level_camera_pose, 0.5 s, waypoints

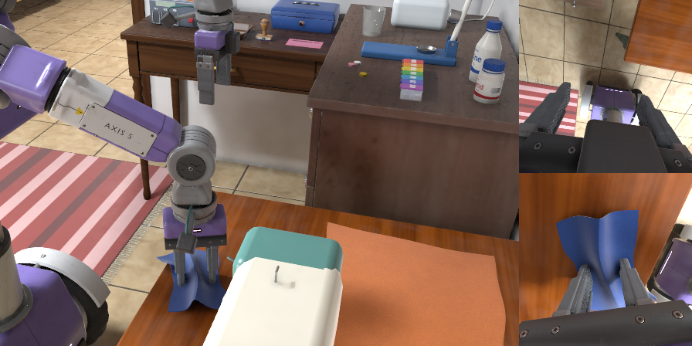R -86 616 706, 0 100 0, -99 0 -17, 39. L -75 424 1039, 0 100 0, -25 0 -97, 94. Camera 1390, 2 51 86, 100 -3 0
R479654427500600500401500483039 L481606510500600500475500403094

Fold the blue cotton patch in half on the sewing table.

R478655427499600500401499483029
